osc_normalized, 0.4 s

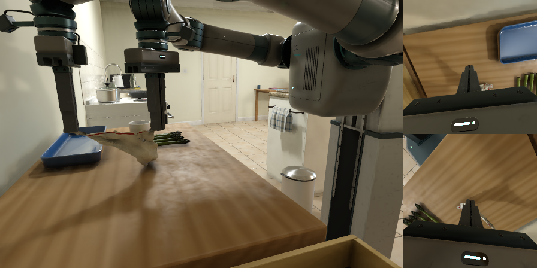R 584 187 122, 0 0 -100, 61 79 0, 2. L 757 234 136, 0 0 -100, 20 -98 0, 2. Base. Camera 539 742 235, -10 -96 -24, -99 11 -2

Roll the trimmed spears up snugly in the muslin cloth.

[-0.111, -0.012, 0.222, -0.002, 0.002, 0.269, 0.95, -0.070, -0.020, 0.195, 0.000, 0.000, 0.000, 1.00, 0.000, 0.000, 0.000]
